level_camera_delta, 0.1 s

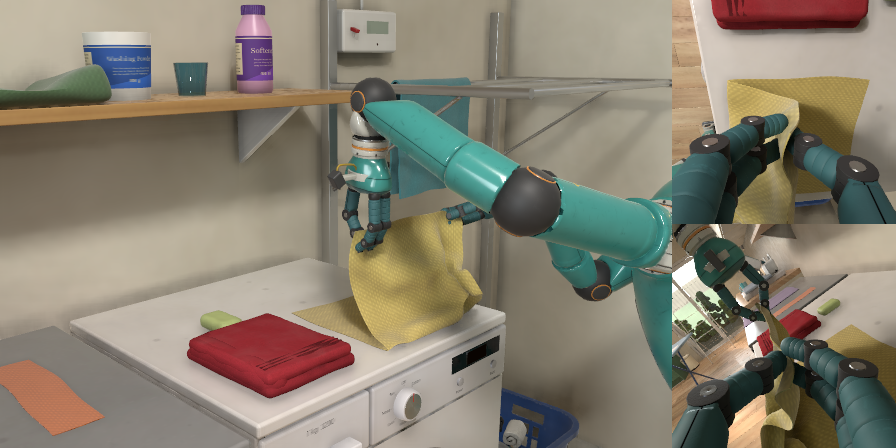R 216 288 1302, -85 13 -50, -39 48 79, 0, tips 0 -6 146, 12 6 147, -12 7 148. L 44 298 1153, -6 99 8, -65 -10 75, 0, tips 0 6 147, 12 -5 147, -12 -4 148. Camera 1317, 0 23 97, 100 0 0

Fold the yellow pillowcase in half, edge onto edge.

R489523513496503496500t500516492i500489494m500488494 L489522511498500498500t500483491i500511495m500514493
